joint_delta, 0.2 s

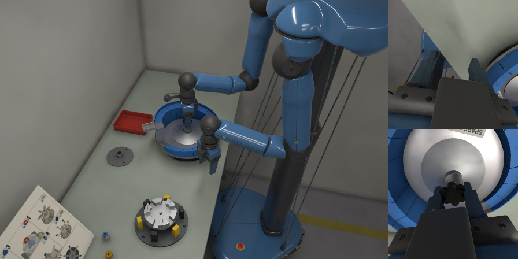R joints -24 -3 115 0 -112 -164, 379 -85 152, 0 0 -100, -13 99 0, 38. L joints -14 -20 126 0 -105 48, 300 160 128, 0 -1 -100, 55 -83 1, 62. Torso joints 842. Base. Camera 398 1058 1159, -3 -73 -68, -100 3 2

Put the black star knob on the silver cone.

R499499491500510501490 B500500500
